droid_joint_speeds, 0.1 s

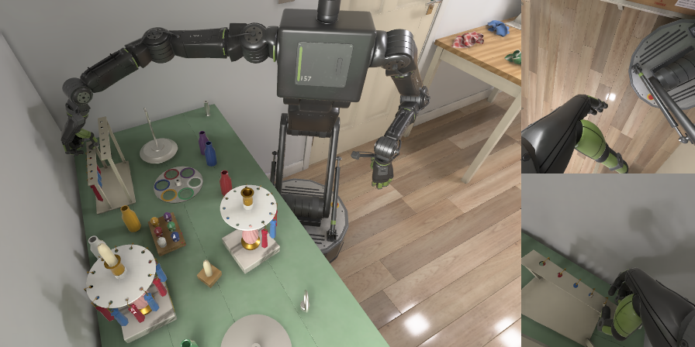R joints 54 89 -68 51 89 -57 25, 317 -771 903, -12 21 -97, 49 -84 -25, 11, tips 17 28 107, 17 66 108, 6 43 74, -10 40 66, -21 39 60. L joints -32 31 -13 126 16 -103 33, 84 267 698, -78 7 -62, -62 -20 76, 96, tips 15 12 123, 21 -106 124, 4 -106 125, -13 -107 122, -28 -104 102. Torso joints 427. Base. Camera 1026 -65 1630, -68 -10 -73, -13 99 -1

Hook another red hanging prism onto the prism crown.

[-0.01, 0.01, 0.00, 0.05, -0.02, 0.00, 0.05, 0.88, 0.000, 0.000, 0.000, 0.000, 0.000, 0.000, 0.000, 0.000, 0.000, 0.000, 0.000, 0.000, 0.000, 0.000, 0.000, 0.00, 0.00, 0.00, 0.00, 0.00, 0.00, 0.00, 0.00, 0.000, 0.000, 0.000, 0.000, 0.000, 0.000, 0.000, 0.000, 0.000, 0.000, 0.000, 0.000, 0.000, 0.000, 0.000, 0.000, 0.000, 0.000, 0.00]
